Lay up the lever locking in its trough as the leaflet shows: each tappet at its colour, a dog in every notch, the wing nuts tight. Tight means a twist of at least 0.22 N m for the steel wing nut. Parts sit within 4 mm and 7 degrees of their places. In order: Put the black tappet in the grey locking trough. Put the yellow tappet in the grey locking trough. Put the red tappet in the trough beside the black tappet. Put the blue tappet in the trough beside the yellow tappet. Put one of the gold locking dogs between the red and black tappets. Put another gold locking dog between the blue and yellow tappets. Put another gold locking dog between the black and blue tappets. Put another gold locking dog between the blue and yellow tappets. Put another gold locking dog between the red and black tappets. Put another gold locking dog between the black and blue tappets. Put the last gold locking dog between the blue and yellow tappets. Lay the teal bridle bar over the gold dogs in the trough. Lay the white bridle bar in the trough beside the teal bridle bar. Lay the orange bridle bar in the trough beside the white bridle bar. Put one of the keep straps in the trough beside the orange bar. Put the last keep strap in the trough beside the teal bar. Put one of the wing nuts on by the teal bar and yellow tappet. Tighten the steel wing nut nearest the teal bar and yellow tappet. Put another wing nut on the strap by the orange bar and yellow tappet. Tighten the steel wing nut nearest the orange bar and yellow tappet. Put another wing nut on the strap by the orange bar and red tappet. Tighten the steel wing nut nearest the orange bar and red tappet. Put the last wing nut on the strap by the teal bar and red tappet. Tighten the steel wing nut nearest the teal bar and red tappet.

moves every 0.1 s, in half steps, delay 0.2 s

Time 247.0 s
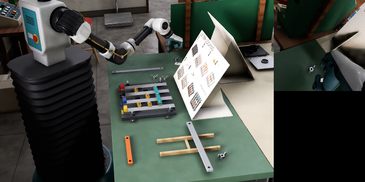C531 R546704704500600500588500548016t517525606i517568607m506544574r490540566l479540559e461679651

hold
hold
hold
hold
R507502490500486500500
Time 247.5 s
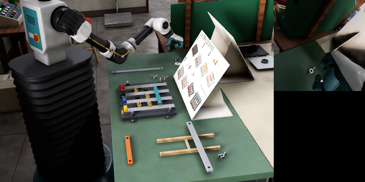C531 R547704705500600500588500548016t517525606i517568607m506544574r490540566l479540559e462679652

R517506475500470500500
R530512458500452500500
R538516451500440500500
R542518448500434500500
R540516450503436499500
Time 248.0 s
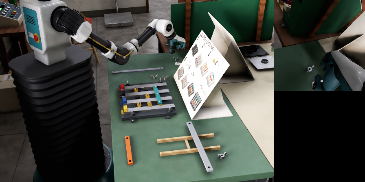C531 R551706700500600499575501566016t517525606i517568607m506544574r490540566l479540559e469678644

R531512461503448499500
R519506472503464499500
R507500486500480500500
hold
R498496499500498500500
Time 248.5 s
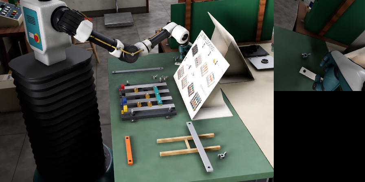C531 R559710691500600500542500591016t517525606i517568607m506544574r490540566l479540559e478671637

hold
hold
hold
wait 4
R495506497
R493520496
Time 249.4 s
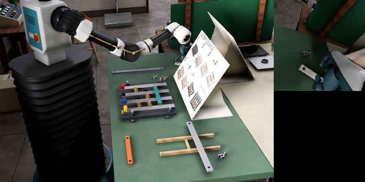C531 R560710690500600500539500592016t517525606i517568607m506544574r490540566l479540559e480670636

R492536494500502500500
R491542496500504500500
R491538496498504499500
R494524498
R497512498
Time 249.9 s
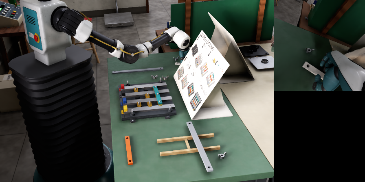C531 R558718690499600500540500591016t517525606i517568607m506544574r490540566l479540559e478672636

R497504498
hold
hold
Rt500505500i500495500
hold
hold
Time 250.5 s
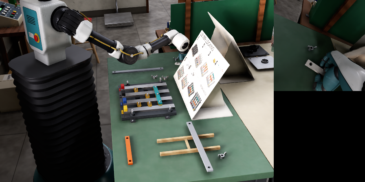C531 R558721689500600500541500591016t517525606i517568607m506544574r490540566l479540559e477673635

Ri501495500
hold
Rt501502500i501495500
Rt501503500i500501500
R497498501t500500499i500499499
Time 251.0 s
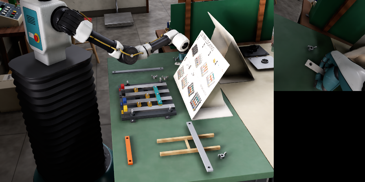C531 R558721689500600500541500591007t517530606i518561608m506544574r490540566l479540559e477673635

Rt500502498i500496498m500500498r500501498l500500498
R497498501t500504497i501493497m500500497r500500497
R496498499m500500497l501500497
Rt500506498i501493498m500500497r500500497
R496500499m500500497r500500497l501500498
Rm500500497r500500497l500500498
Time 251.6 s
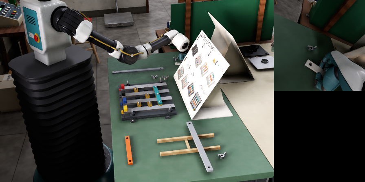C531 R558721689500600500541500591006t518532606i518561607m506544571r490540564l479540557e477673635

Ri501493497m500500497r500500497l500500498
hold
Rm500500497r500501497l500501498
hold
Rm500500497r500501498l500501498
hold
R498498499m500501498r499501498l500501498
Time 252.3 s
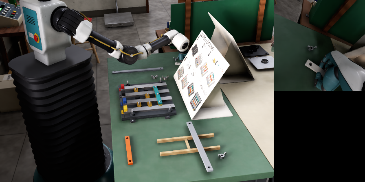C531 R558721689500600500541500591006t517532606i518561608m506544565r490541558l479541553e477673635

R498494499
R497490498
R496484499r500502499
R484470506501504498500
R466456518499510497500
R446444531499516497500
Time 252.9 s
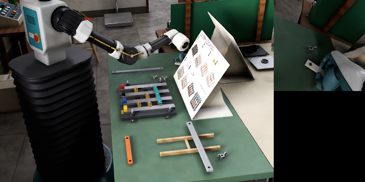C531 R558719689500600500542500591006t517532606i518561608m506545563r490543556l478542551e477674635

R437440537498518496500
R433438539498518496500
R431438538497518498500
R431438538497520498500
R434438538497520498500
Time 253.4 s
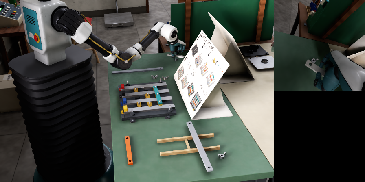C531 R544705697503600498554500584006t517532606i518561608m506545563r490543556l478542551e466682639

R447448529498514499500
R470468516498508499500
hold
hold
hold
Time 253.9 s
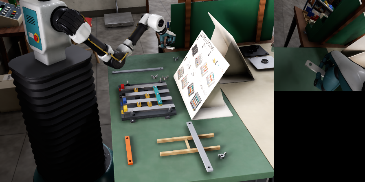C531 R534696703504600496563500578006t517532606i518561608m506545563r490543556l478542551e459684647

hold
hold
R496496502
R498496503
hold
hold
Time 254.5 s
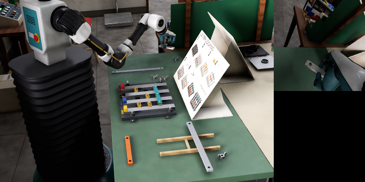C531 R534697703504600496563501578006t517532606i518561608m506545563r490543556l478542551e459684648

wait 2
B499501494
Rt500504498i502492496 B497503484
R496496499 B494505471
B492507460
B490509450
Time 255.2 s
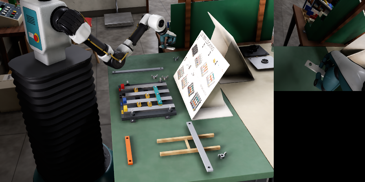C531 R535697700504600496564501577006t517532606i518561608m506545563r490543556l478542551e458684646

B488511440
B487512432
B486513424
B485514420
B485515417
